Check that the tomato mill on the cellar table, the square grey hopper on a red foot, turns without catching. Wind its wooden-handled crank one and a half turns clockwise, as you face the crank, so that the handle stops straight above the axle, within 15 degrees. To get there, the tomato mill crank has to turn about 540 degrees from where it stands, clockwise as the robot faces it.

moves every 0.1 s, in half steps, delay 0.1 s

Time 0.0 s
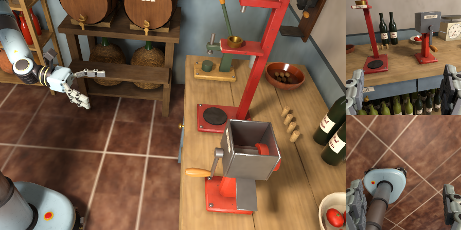C545 R368634250500600500426500433104e318603305 L451633406598507480479510403104e353596476

hold
R500506500 L500506500
R500520500e500518500 L500520500e500518500
R498536501e500536500 L500534500e500536500
R498542501e500546500 L500542500e500544500
R500536500e502542499 L500538500e500540503
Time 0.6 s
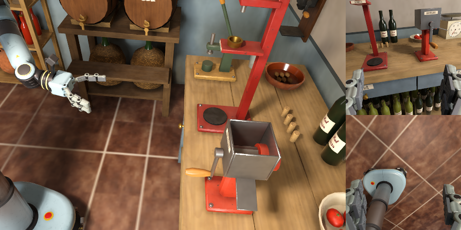C545 R368640250500600500426500433104e317607305 L451639406598507480479511403104e353600475

R500524500e502530499 L498526501e500530503
hold
hold
R500500500
hold
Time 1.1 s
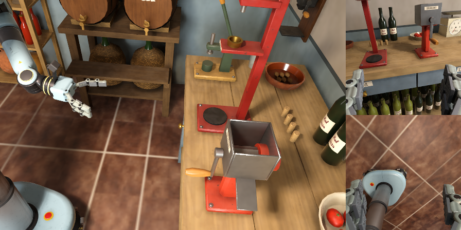C545 R368644250500600500426500433104e318614305 L451643406598507480479510403104e353606476

hold
L521502477498498501497
L543506453497498500492
L565510430496496501500
L577512416496496501494
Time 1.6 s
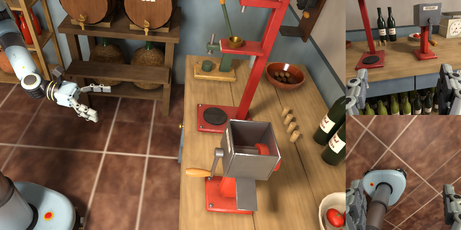C545 R368644250500600500426500433104e317614305 L457644400598507481480509402096e355611471

L580510410495496504500
L580510413496496505494
L580510416496496505500
L578512417496496508495
L576512424497496510500
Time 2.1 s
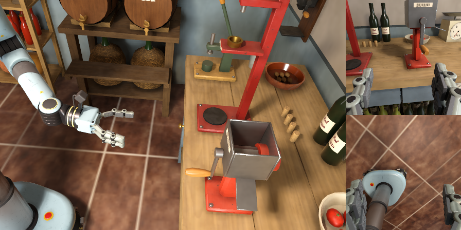C545 R368644250500600500426500433104e318614305 L479647376599508485485505401084e370625446

L574512428497496510494
L571512435497496510500
L569512442498496511494
L566514451498494511500
L563514458498494511494
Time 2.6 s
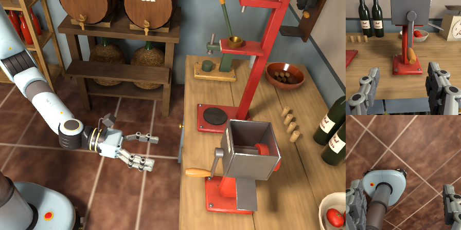C545 R368644250500600500426500433104e317614305 L499651358598516490489502401070e388628423

L561514467500496513500
L556514478500496513497
L543512488500496510500
L531510495500496507500
L514506499
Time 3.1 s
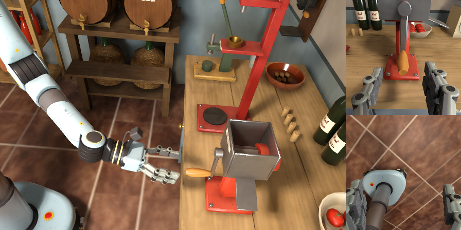C545 R368644250500600500426500433104e317614305 L513654351597525494494500400062e402623409

hold
L498500501498500501500
hold
L504500502500500500494
L520510500500500500500
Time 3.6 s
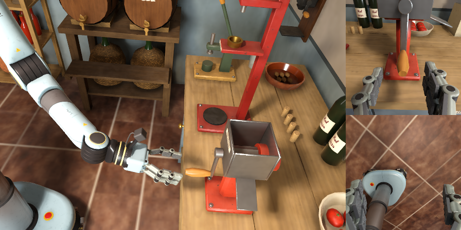C545 R368644250500600500426500433104e317614305 L514655351596526495495500400062e404622408

L537520500498500501490
L544522499
L542516499500500500492
L530510500
L520506500
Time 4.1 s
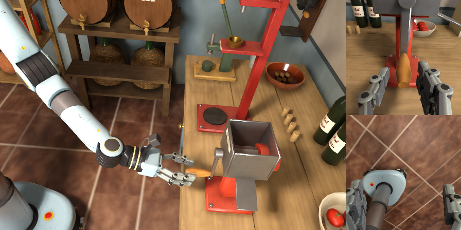C545 R368644249500600500426500433104e317614305 L524660350597526495495500400043e412618403

L510504500
hold
hold
L498498501500500500460
L498498501500500500460
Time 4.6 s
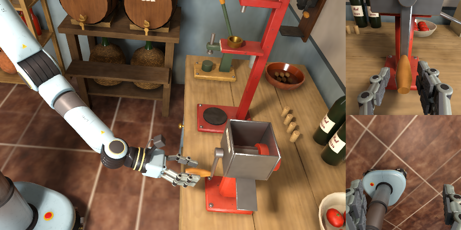C545 R368644250500600500426500433104e317614305 L526660350597526495495500400043e415616401

L498500501500500500460
L500500500
hold
hold
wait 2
L500500517
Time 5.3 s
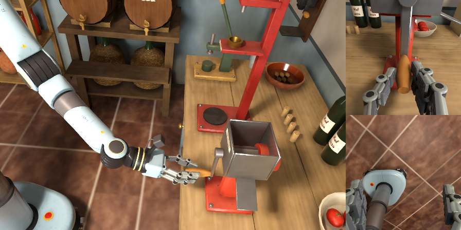C545 R368644250500600500426500433104e318614305 L526660350597526495495500400024e415616401

L501498539
L504488562
L506474578
L505452581
L504432576
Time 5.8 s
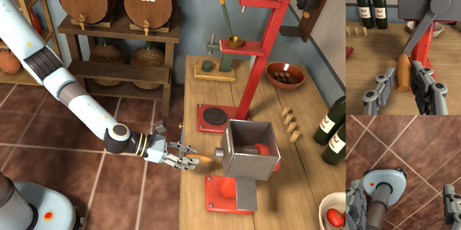C545 R368644249500600500426500433104e318613305 L527657363596527495494501400024e413619412

L505416564
L503408548
L502400526
L500396507
L501396484
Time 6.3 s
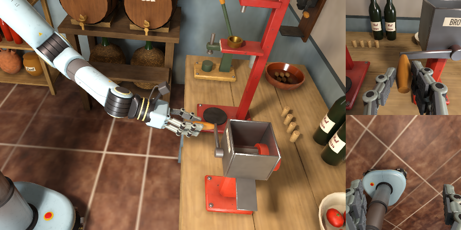C545 R368644249500600500426500433104e317613305 L527635375596527495495501400024e415618433

L499402466
L498412447
L498420430
L496440414
R499500498 L496456404
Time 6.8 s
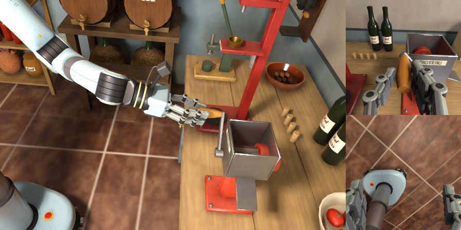C545 R368644250500600500426500433104e318614305 L527614363596526496496501400024e419616424

L494478402
L496502401
L496524404
L495540409
L494560422
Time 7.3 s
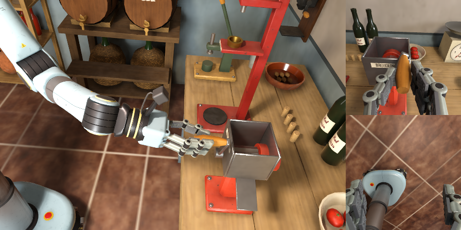C545 R368644250500600500426500433104e318614305 L526614338597525496496501400024e416614397

L494576435
L494588452
L495598469
L495602494
L497606512
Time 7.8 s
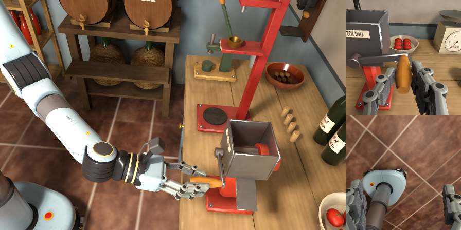C545 R368644250500600500426500433104e318614305 L525635325597524496496501400025e416608384

L497598537
L498588554498502504500
R498498501 L499576576
L499560593
L501536606
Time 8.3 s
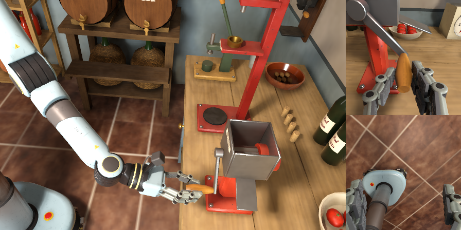C545 R368644249500600500426500433104e317614305 L526657336596526494494500400024e417609388

L502514610
L503490608
L502472600
L502452590
L501434582
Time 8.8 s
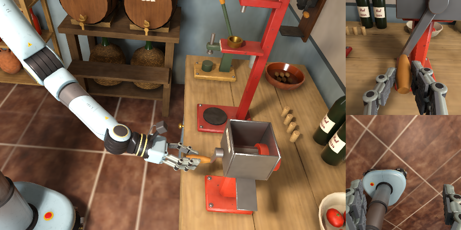C545 R369644249500600500426500433104e318613305 L527657363596527494494501400024e413619411

R498498501 L502418566
L501410549
L500402527
L500398510
L498398487
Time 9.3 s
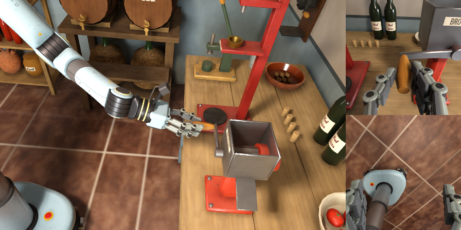C545 R369644249500600500426500433104e318613305 L528635375596528495495500400024e415618432

L498404467
L496412448
L497422432
L497442422498500497500
L496458421
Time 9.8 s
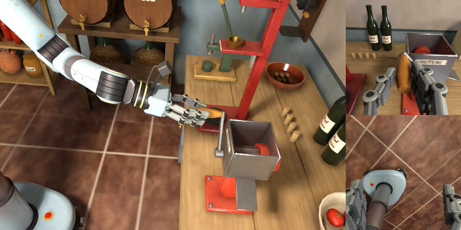C545 R368644250500600500426500433104e318613305 L527614363596526496496501400024e419616424

L495476436
L496490451
L497496472
hold
R498500501
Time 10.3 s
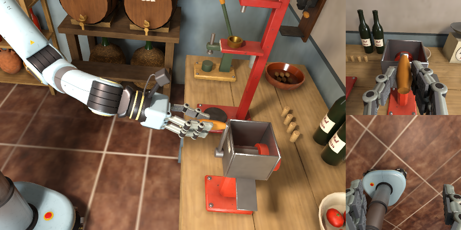C545 R369644250500600500426500433104e318613305 L526610351596526496495501400024e418616408

hold
L499498498497502500540
L497498500497502500540
L497500502498502501540
L495502504500500500540
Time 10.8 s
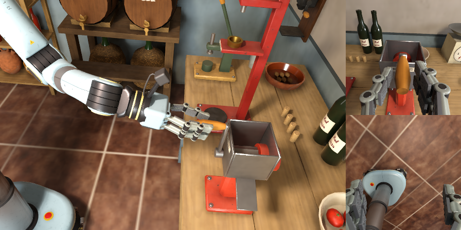C545 R368644250500600500426500433104e318614305 L526610350596526495495500400041e418615408

R500498500 L495502504500500500536
L482502503
L467500502
R498500501 L437500502
L415498503
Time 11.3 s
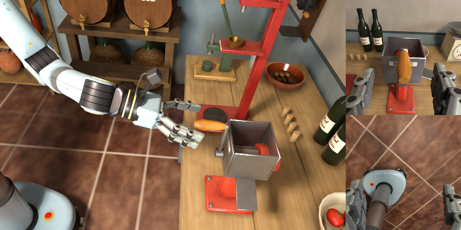C545 R368644249500600500426500433104e318613305 L521610351596526494494500400083e416617410

L404500504
L412500506
L447500502
L483500500
hold
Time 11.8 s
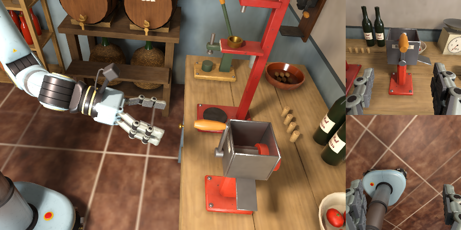C545 R368644250500600500426500433104e318614305 L501610352596526494494500400083e399624411

hold
hold
hold
hold
hold
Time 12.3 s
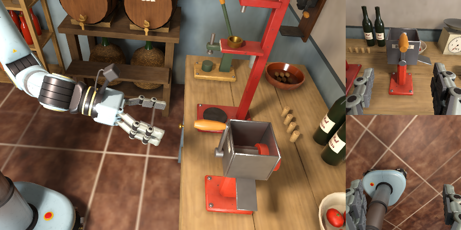C545 R368644250500600500426500433104e318614305 L501610352596526495494500400083e399624411

hold
hold
hold
hold
hold
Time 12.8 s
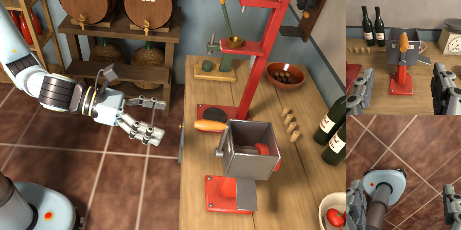C545 R368644250500600500426500433104e318614305 L501610352596526495494500400083e399624411

hold
hold
hold
hold
hold
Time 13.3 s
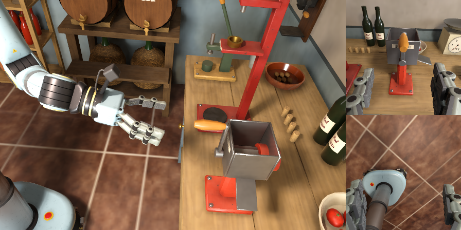C545 R368644250500600500426500433104e318614305 L501610352596526495494500400083e399624411

done
